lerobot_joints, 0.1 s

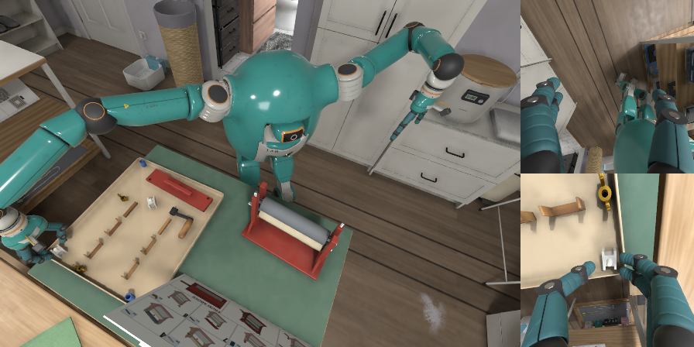R joints 85 104 -97 45 125 -78 3, 338 -768 52, 0 0 -100, 68 -74 0, 34, tips 0 -26 146, 12 25 147, -12 25 146. L joints 113 137 -74 136 -62 97 -38, 240 420 182, 0 0 -100, 42 -91 0, 126, tips 0 75 145, 12 -74 147, -12 -74 147. Torso joints 428. Base. Camera 725 -290 782, -55 19 -81, 27 96 5
{"right_j1.pos": 84.5, "right_j2.pos": 103.6, "right_j3.pos": -97.2, "right_j4.pos": 44.7, "right_j5.pos": 125.4, "right_j6.pos": -77.9, "right_j7.pos": 3.2, "right_grip.pos": 27, "right_thumb_x.pos": 0.0, "right_thumb_y.pos": -26.0, "right_thumb_z.pos": 145.7, "right_index_x.pos": 11.5, "right_index_y.pos": 24.9, "right_index_z.pos": 146.6, "right_middle_x.pos": -11.5, "right_middle_y.pos": 24.9, "right_middle_z.pos": 146.5, "left_j1.pos": 113.1, "left_j2.pos": 136.8, "left_j3.pos": -73.8, "left_j4.pos": 136.1, "left_j5.pos": -62.1, "left_j6.pos": 97.5, "left_j7.pos": -38.2, "left_grip.pos": 100, "left_thumb_x.pos": 0.0, "left_thumb_y.pos": 75.1, "left_thumb_z.pos": 145.4, "left_index_x.pos": 11.5, "left_index_y.pos": -74.1, "left_index_z.pos": 146.5, "left_middle_x.pos": -11.5, "left_middle_y.pos": -74.1, "left_middle_z.pos": 146.5, "t1.pos": 428.0, "forward.pos": 0.0, "left.pos": 0.0, "turn_left.pos": 0.0}

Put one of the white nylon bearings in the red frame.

{"right_j1.pos": 83.9, "right_j2.pos": 103.1, "right_j3.pos": -97.3, "right_j4.pos": 44.3, "right_j5.pos": 126.0, "right_j6.pos": -77.4, "right_j7.pos": 2.9, "right_grip.pos": 27, "right_thumb_x.pos": 0.0, "right_thumb_y.pos": -26.3, "right_thumb_z.pos": 145.8, "right_index_x.pos": 11.5, "right_index_y.pos": 25.3, "right_index_z.pos": 146.7, "right_middle_x.pos": -11.5, "right_middle_y.pos": 25.2, "right_middle_z.pos": 146.6, "left_j1.pos": 113.1, "left_j2.pos": 136.7, "left_j3.pos": -73.8, "left_j4.pos": 136.1, "left_j5.pos": -62.1, "left_j6.pos": 97.5, "left_j7.pos": -38.2, "left_grip.pos": 100, "left_thumb_x.pos": 0.0, "left_thumb_y.pos": 75.1, "left_thumb_z.pos": 145.4, "left_index_x.pos": 11.5, "left_index_y.pos": -74.1, "left_index_z.pos": 146.5, "left_middle_x.pos": -11.5, "left_middle_y.pos": -74.1, "left_middle_z.pos": 146.5, "t1.pos": 428.0, "forward.pos": 0.0, "left.pos": 0.0, "turn_left.pos": 0.0}
